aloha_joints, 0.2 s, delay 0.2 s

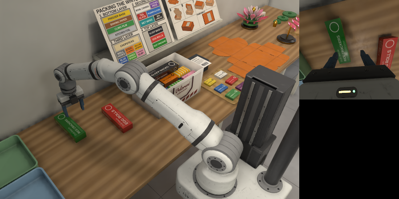R joints 74 59 55 0 67 22, 255 -687 113, 0 1 -100, -100 10 0, 72. Torso joints 481. Base. Camera 620 241 986, -52 -55 -65, -73 68 0
[1.294, 1.022, 0.954, -0.001, 1.173, 0.376, 0.65, 0.481, 0.000, 0.000, 0.000]

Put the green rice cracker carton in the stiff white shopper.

[1.254, 1.134, 0.789, 0.002, 1.220, 0.299, 0.65, 0.481, 0.000, 0.000, 0.000]
